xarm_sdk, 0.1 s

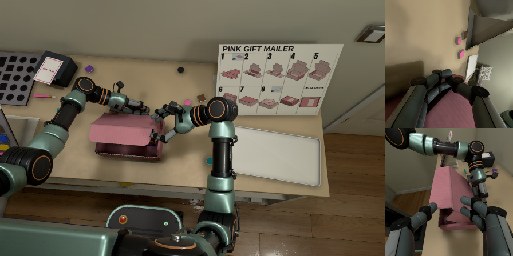R 434 -120 218, -7 84 -54, 99 0 -14, 43, tips 0 -31 146, 12 30 146, -12 30 147. L 550 -45 67, -1 -84 -55, -1 -55 84, 0, tips 0 2 143, 12 -3 145, -12 -3 145. Base. Camera 152 -262 1004, 34 3 -94, 9 -100 0
right.set_servo_cartesian([434.4, -120.2, 217.9, -165.9, -56.2, 78.1])
right.set_gripper_position(292)
right.move_thumb(0.0, -30.8, 145.6)
right.move_index(11.5, 29.7, 146.5)
right.move_middle(-11.5, 29.6, 146.8)
left.set_servo_cartesian([549.6, -45.4, 66.9, 123.0, 0.2, -0.8])
left.set_gripper_position(0)
left.move_thumb(0.0, 1.9, 143.2)
left.move_index(11.5, -2.6, 145.0)
left.move_middle(-11.5, -2.7, 145.1)
base.move(0.0, 0.0, 0.0)

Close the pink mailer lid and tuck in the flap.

right.set_servo_cartesian([440.5, -96.2, 211.2, -146.2, -53.1, 61.5])
right.set_gripper_position(291)
right.move_thumb(0.0, -30.2, 145.5)
right.move_index(11.5, 29.8, 146.4)
right.move_middle(-11.5, 29.0, 146.7)
left.set_servo_cartesian([549.5, -45.3, 66.9, 123.0, 0.2, -0.8])
left.move_thumb(0.0, -11.4, 135.3)
left.move_index(11.5, 8.4, 139.7)
left.move_middle(-11.5, 8.8, 139.8)
base.move(0.1, 0.1, 0.0)
